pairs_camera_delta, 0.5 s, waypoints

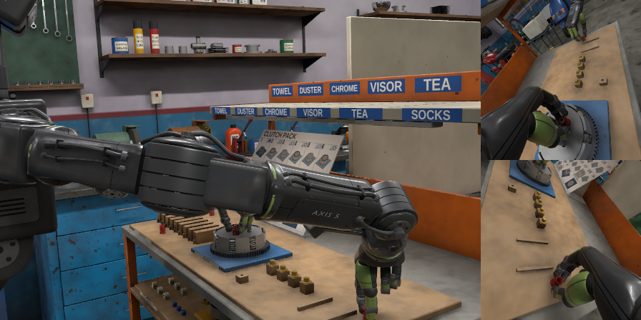R 213 247 816, 5 99 14, 14 -15 98, 13, tips 15 32 125, 24 61 126, 6 60 126, -10 40 66, -22 39 60. L -12 155 1153, 7 99 8, -90 3 45, 16, tips 16 -31 125, 24 -63 126, 7 -61 126, -10 -42 59, -22 -41 54. Base. Camera 398, -5 -99 -14

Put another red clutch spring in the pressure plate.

R: position x=+0 y=+0 z=+0 grip=-13 thumb thumb_x=+0 thumb_y=+6 thumb_z=-2 index index_x=-1 index_y=-4 index_z=-1 middle middle_x=+0 middle_y=-4 middle_z=-1 ring ring_x=+0 ring_y=+0 ring_z=-3 little little_x=+1 little_y=+0 little_z=-2 | L: position x=+0 y=+0 z=+0 rotation rx=+0.3 ry=+0.0 rz=+0.0 grip=+5 thumb thumb_x=-1 thumb_y=+2 thumb_z=+0 index index_x=+0 index_y=-1 index_z=+0 middle middle_x=+0 middle_y=-3 middle_z=+0 ring ring_x=+0 ring_y=+0 ring_z=+4 little little_x=+1 little_y=+2 little_z=+4 | base forward=-1 left=+0 turn_left=+0.0
